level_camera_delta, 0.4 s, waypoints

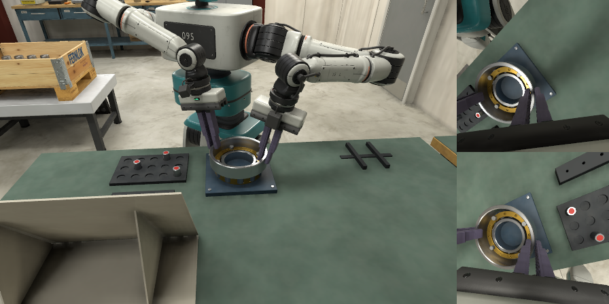R -52 459 750, 19 98 -9, -87 21 44, 12. L 93 459 676, -18 98 10, 87 20 -44, 12. Base. Camera 1405, -1 55 84, 100 2 0

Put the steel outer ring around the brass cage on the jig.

R501503500499501499488 L499503501500499501489 B500500500
